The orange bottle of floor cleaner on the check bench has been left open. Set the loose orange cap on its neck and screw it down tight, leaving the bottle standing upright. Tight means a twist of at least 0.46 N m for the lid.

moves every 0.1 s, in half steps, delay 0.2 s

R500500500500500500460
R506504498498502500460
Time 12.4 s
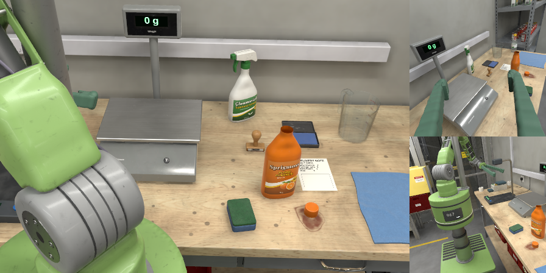C538 R431640480574537556561498421140e411531398

R518510499498504502460
R538522499494510506500
R560534496489516509500
R579542493487520513460
R595546490487524517460
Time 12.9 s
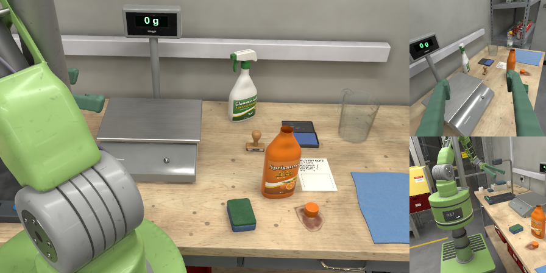C538 R437644480576541551556497418130e413531400

R603548489489526517463
R607550485489528519500
R609546483491528519500
R611538484493528520500
R609536483493528520500
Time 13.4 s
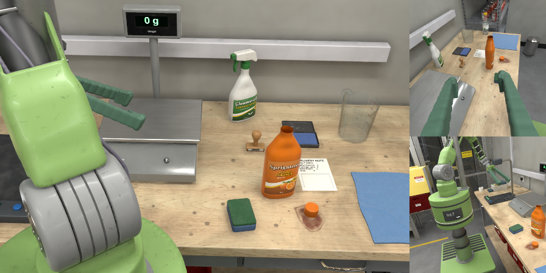C538 R465657477578557526536495407092e426530409

R605534485495526520500
R603530483499526518500
R606528477501528518500
R608526473503528520500
R610526467505526520500
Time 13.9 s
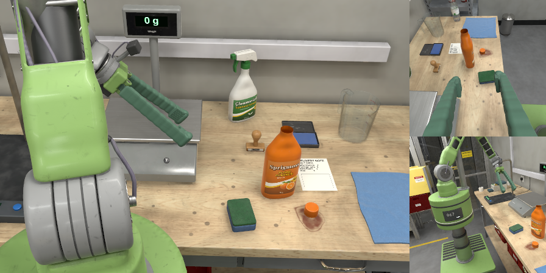C538 R494667472569572503511494401080e447528416

R608526467507526519500
R602526469509526517500
R600524471511526517500
R600524467511526517500
R599524461515526517500
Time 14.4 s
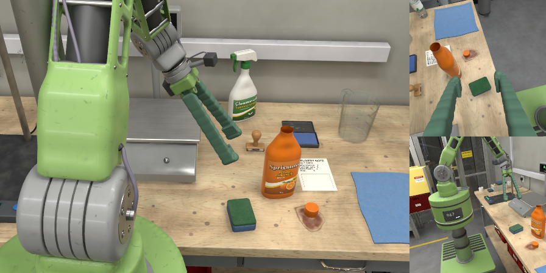C538 R524674463553584492485500401080e470527416

R599524461519526517500
R600526467523526518500
R602532473527528518500
R599544489529528516500
R591556512531528516500
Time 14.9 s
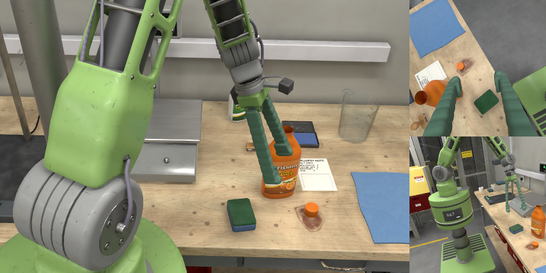C538 R552682454534594496459511409080e492527409

R576570531531526514500
R559582540527522510500
R539578539522518505500
R524566534516514503500
R514548525512508503500
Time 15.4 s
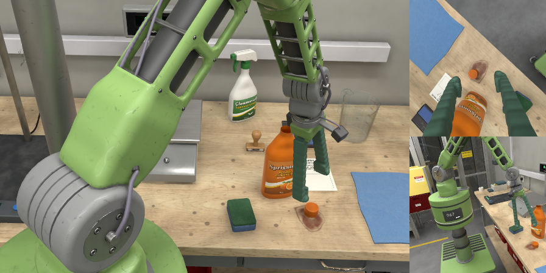C538 R573700459521597514436524427080e516540409

R507534519508504503500
R503518510504502500500
R500506504
R498500502
hold
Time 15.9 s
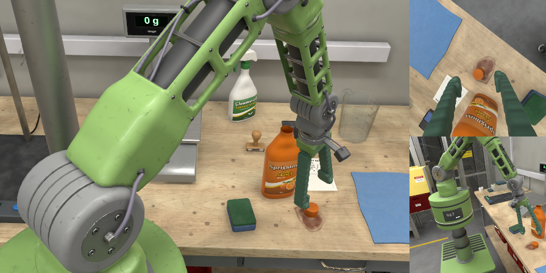C538 R577710465520596519431528434080e524550413

R500500502500500500480
R504508506498500502500
R507520513493500508500
R511538515487500513500
R513552517483500517500
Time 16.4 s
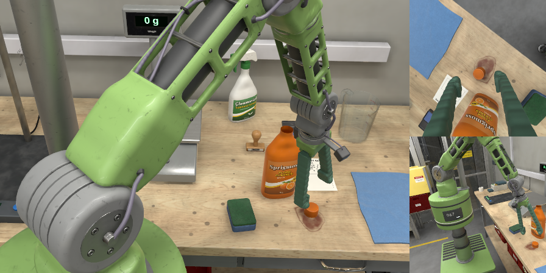C538 R577712465519596518430526433079e524551413

R511560517481500519500
R507560515483500519500
R505556510487500513500
R508550507494500506500
R504540504
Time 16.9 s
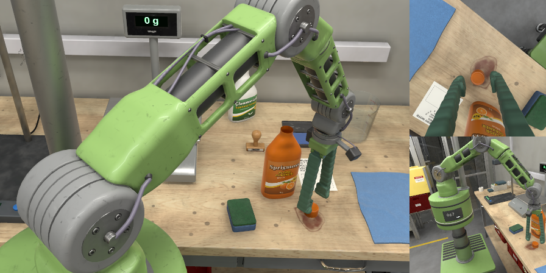C538 R580726470502600502428503431060e531571422

R502526502
R500514500
hold
hold
R500500500500500500460
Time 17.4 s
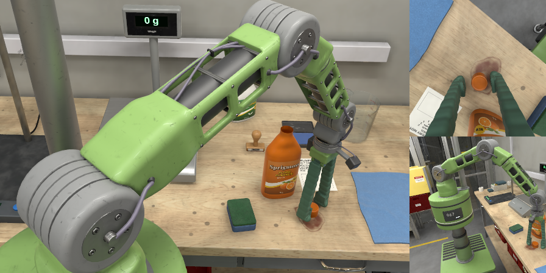C538 R580734470501600500428500431060e534582424

R500500500500500500460
R500500500500500500460
hold
hold
R500500500500500500460
R500500500500500500460
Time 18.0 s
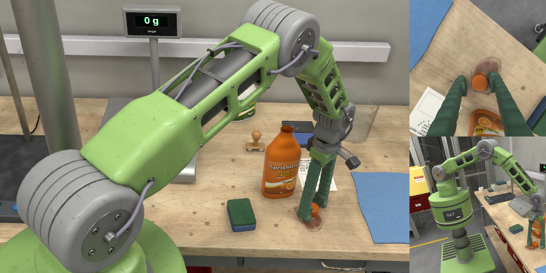C538 R580734470501600500428501431048e534582424

R500500500500500500490
R500500500500500500490
R500500500500500500490
hold
hold
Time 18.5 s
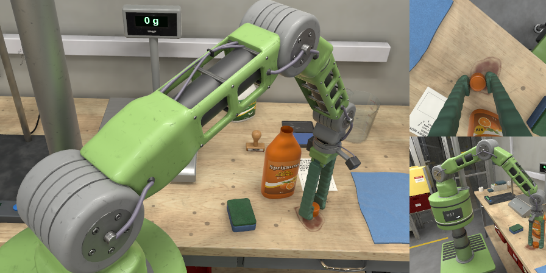C538 R580734470501600500428501431038e534582424

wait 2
R500484500
R498462498504496496500
R498434498511482489500
R496412500515466479500
R494396504518460473500
R491392507520458469500
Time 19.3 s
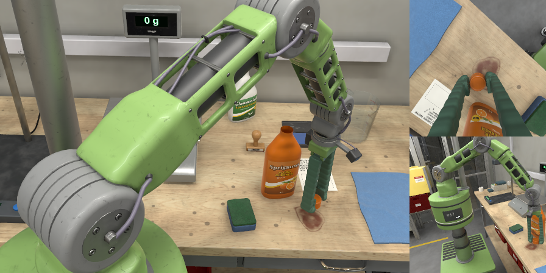C538 R580723470507600507435510424038e532572422

R493394508514456473500
R495394510506458476500
R491396513497458484500
R485398517491458489500
R474400522486460497500
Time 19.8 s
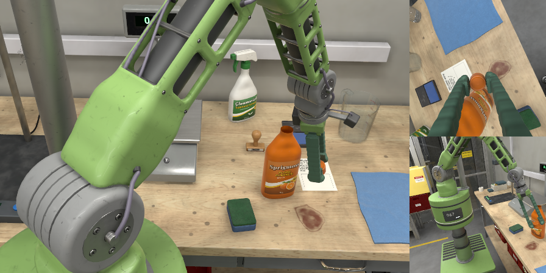C538 R579694472526593526476533409038e518543410

R462404527480460505500
R441420536471458514500
R427442543467456520500
R427476545469460520500
R435502542475468518500
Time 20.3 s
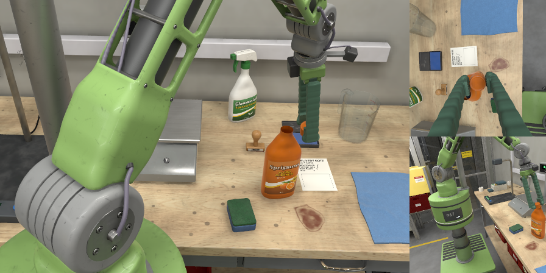C538 R568668479514598517515515402038e507531406

R452516531483476515500
R469518520491486509500
R485510509498494504500
R496504504
R500500502
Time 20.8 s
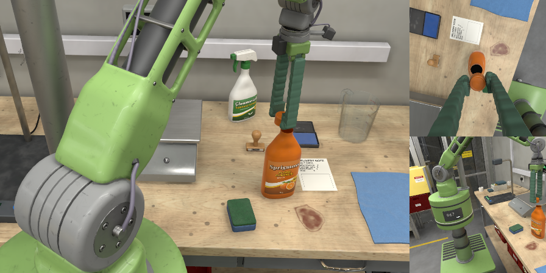C538 R555669488500600500537500407038e507541418

hold
R502500500502500500500
R510502501510500503500
R520502499518500507500
R526506500523500510500
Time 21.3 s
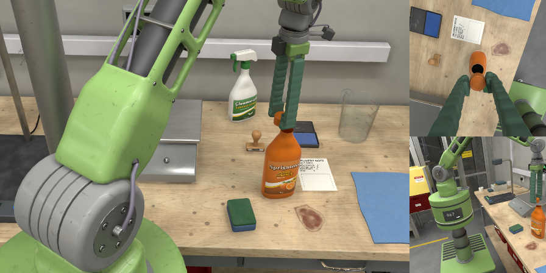C538 R555669488499600502537502407038e507541418

R524508504523500510500
R512510503516500505500
R504510502
R498510504502500500500
R497508508500500500500
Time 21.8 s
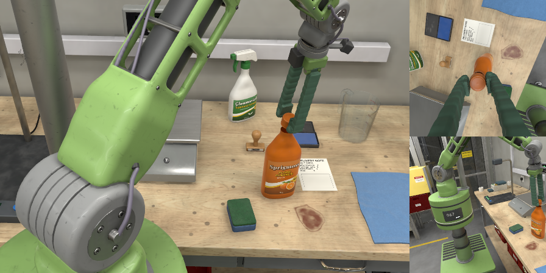C538 R560671489493598519536520409038e512540412

R500508506496500500500
R500508504492500497500
R498510502484500493500
R500508500479500491500
R500506500482500493500
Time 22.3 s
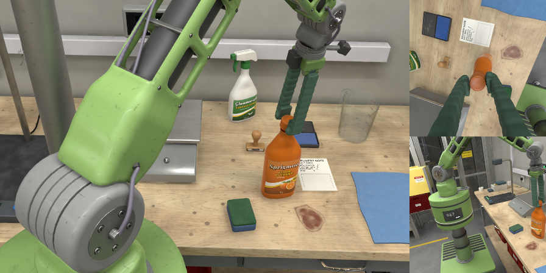C538 R560674490494599515537516408038e513542414

hold
hold
hold
R498508502496500498500
R498518502490500497500
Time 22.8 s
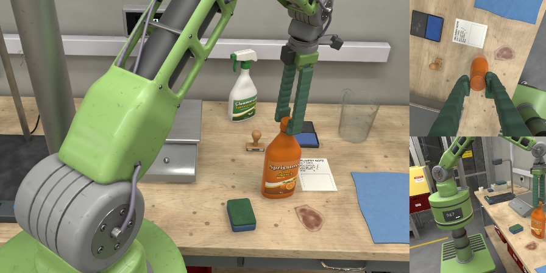C538 R560674490498600505537506407038e511545419

R500520502492500497500
R500518500498506498500
R500518498500532500500
R500518500500562500500
R500516504500586500500
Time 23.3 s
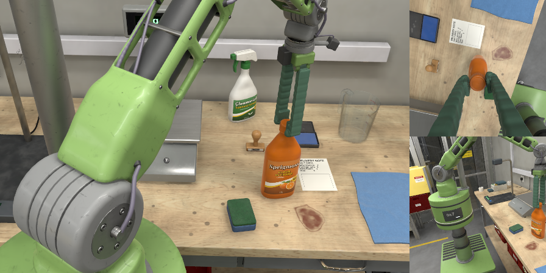C538 R559676490500600501533501405038e511548422

R500516502500602500500
R500516502500608502500
R500516502500608502500
R500516502500610500500
R500516500500610500500
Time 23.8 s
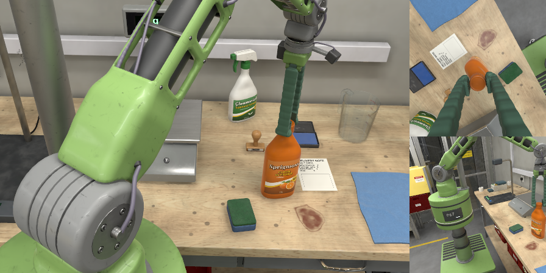C538 R559677490501600500448501415038e511548422

R500516500500610500500
R500516500500610502500
R500516500500610502500
R500514500500610502500
R500514500500608502500
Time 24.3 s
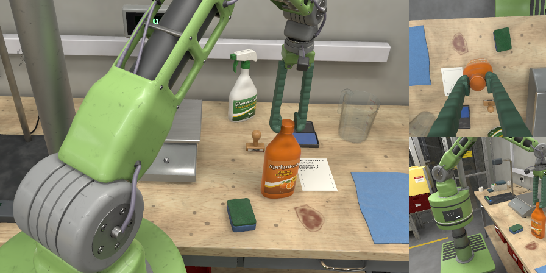C538 R558677492501600500400501502038e511548422

R500514500500608502500
R500514500502610502500
R500512500502610502500
R500512500502610502500
R502512500502610500500
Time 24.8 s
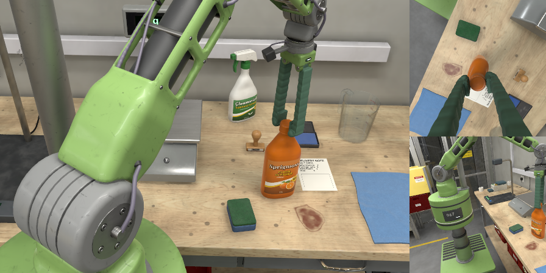C538 R559677492501600499450502587038e511549423

R502512500502610500500
R502512502502606500500
R502512502502594500500
R500512502502574500500
R500506500502542500500
